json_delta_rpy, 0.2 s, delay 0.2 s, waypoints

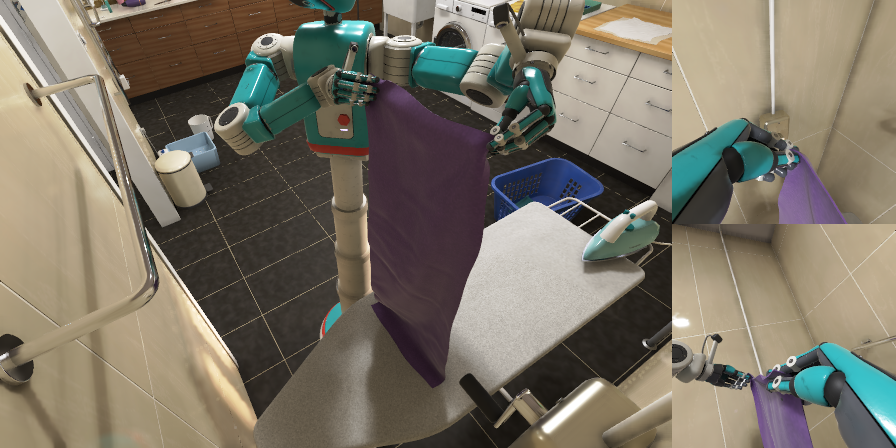R 299 143 1522, 34 94 7, 80 -32 51, 0, tips 9 28 83, 17 34 83, 3 31 84, -8 28 81, -17 30 72. L 455 302 1537, 51 -63 -58, -78 -62 0, 0, tips 10 -30 82, 14 -36 84, 2 -29 83, -8 -29 81, -18 -30 72. Camera 816 242 1771, -65 -24 -72, -25 96 -9

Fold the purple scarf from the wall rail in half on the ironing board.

{"right": {"position": {"x": 39.9, "y": -38.8, "z": 37.4}, "rotation": {"roll": 5.1, "pitch": 0.9, "yaw": -7.4}, "thumb": {"thumb_x": 2.2, "thumb_y": 14.9, "thumb_z": -4.8}, "index": {"index_x": -3.6, "index_y": -9.1, "index_z": -4.0}, "middle": {"middle_x": 0.7, "middle_y": -5.9, "middle_z": -3.1}, "ring": {"ring_x": 0.0, "ring_y": 0.8, "ring_z": -0.4}, "little": {"little_x": -0.4, "little_y": 0.4, "little_z": 0.2}}, "left": {"position": {"x": 40.2, "y": -39.4, "z": 38.1}, "rotation": {"roll": -4.1, "pitch": -3.4, "yaw": 5.2}, "thumb": {"thumb_x": 0.9, "thumb_y": -12.1, "thumb_z": -4.1}, "index": {"index_x": -0.3, "index_y": 8.2, "index_z": -2.8}, "middle": {"middle_x": 1.1, "middle_y": 3.4, "middle_z": -1.7}, "ring": {"ring_x": 0.0, "ring_y": -0.8, "ring_z": -0.1}, "little": {"little_x": 0.1, "little_y": -0.2, "little_z": 0.0}}}
